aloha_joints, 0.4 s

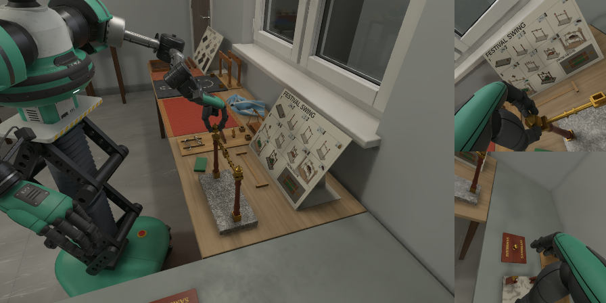R joints 27 132 -62 141 40 -12 69, 291 -403 258, 0 0 -100, 100 0 0, 96, tips 15 -12 123, 21 106 124, 4 106 125, -13 107 122, -28 104 102. L joints 69 29 -80 105 32 -105 102, 490 86 239, 1 2 -100, -81 -59 -3, 17, tips 15 -30 124, 23 -61 125, 6 -63 125, -10 -43 56, -22 -42 51. Torso joints 335. Base. Camera 643 -688 697, -12 81 -58, 99 15 1
[1.200, 0.507, -1.388, 1.824, 0.563, -1.834, 1.789, 0.18, 0.015, -0.030, 0.124, 0.023, -0.061, 0.125, 0.006, -0.063, 0.125, -0.010, -0.043, 0.056, -0.022, -0.042, 0.051, 0.464, 2.309, -1.089, 2.458, 0.703, -0.213, 1.200, 1.00, 0.015, -0.012, 0.123, 0.021, 0.106, 0.124, 0.004, 0.106, 0.125, -0.013, 0.107, 0.122, -0.028, 0.104, 0.102, 0.335, 0.000, 0.000, 0.000]

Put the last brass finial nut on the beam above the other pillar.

[1.189, 0.507, -1.394, 1.815, 0.553, -1.820, 1.790, 0.02, 0.015, -0.039, 0.122, 0.023, -0.057, 0.124, 0.006, -0.057, 0.123, -0.010, -0.043, 0.056, -0.022, -0.042, 0.051, 0.465, 2.309, -1.090, 2.458, 0.703, -0.212, 1.199, 1.00, 0.015, -0.012, 0.123, 0.021, 0.106, 0.124, 0.004, 0.106, 0.125, -0.013, 0.107, 0.122, -0.028, 0.104, 0.102, 0.335, 0.000, 0.000, 0.000]
